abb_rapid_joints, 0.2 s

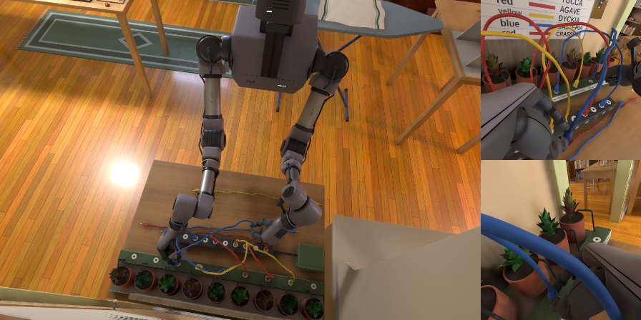R joints 37 -7 63 -23 -59 94, 738 -238 76, 56 40 -72, 35 -91 -23, 0, tips 15 36 124, 21 56 125, 5 45 63, -12 43 56, -28 40 50. L joints 36 -13 88 27 -98 19, 591 27 147, -33 -61 -72, -94 26 21, 0, tips 10 -39 123, 21 -57 125, 5 -45 63, -12 -43 56, -28 -40 51. Torso joints 458. Base. Camera 882 -15 1158, -48 -4 -87, -15 99 3
T_ROB_R: MoveAbsJ [37.4,-6.7,62.7,-23.1,-59.1,94.2], vmax, fine, tool0;
T_ROB_R: g_MoveTo 0.0;
T_ROB_R: Set_thumb [14.9,36.2,123.9];
T_ROB_R: Set_index [21.2,56.0,125.1];
T_ROB_R: Set_middle [5.0,44.6,62.9];
T_ROB_R: Set_ring [-11.8,42.7,55.7];
T_ROB_R: Set_little [-27.8,40.3,50.4];
T_ROB_L: MoveAbsJ [36.0,-13.2,87.8,27.0,-97.6,19.1], vmax, fine, tool0;
T_ROB_L: g_MoveTo 0.0;
T_ROB_L: Set_thumb [10.4,-39.4,123.0];
T_ROB_L: Set_index [21.3,-57.1,125.1];
T_ROB_L: Set_middle [5.0,-44.8,62.9];
T_ROB_L: Set_ring [-11.8,-43.0,55.5];
T_ROB_L: Set_little [-27.8,-40.3,50.8];
Set_torso [457.7];
Set_base [0.0,0.0,0.0];

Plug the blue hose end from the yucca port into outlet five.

T_ROB_R: MoveAbsJ [37.1,-6.7,62.7,-23.1,-59.0,94.3], vmax, fine, tool0;
T_ROB_R: g_MoveTo 0.2;
T_ROB_R: Set_thumb [20.6,58.1,114.9];
T_ROB_R: Set_index [19.2,35.2,115.0];
T_ROB_R: Set_ring [-11.6,42.7,55.6];
T_ROB_R: Set_little [-27.6,40.4,50.3];
T_ROB_L: MoveAbsJ [35.9,-13.1,87.9,27.0,-97.7,19.2], vmax, fine, tool0;
T_ROB_L: g_MoveTo 0.5;
T_ROB_L: Set_thumb [18.8,-59.6,114.9];
T_ROB_L: Set_index [19.4,-36.3,115.2];
T_ROB_L: Set_middle [5.0,-44.8,62.8];
T_ROB_L: Set_ring [-11.6,-42.5,55.9];
T_ROB_L: Set_little [-27.6,-40.4,50.8];
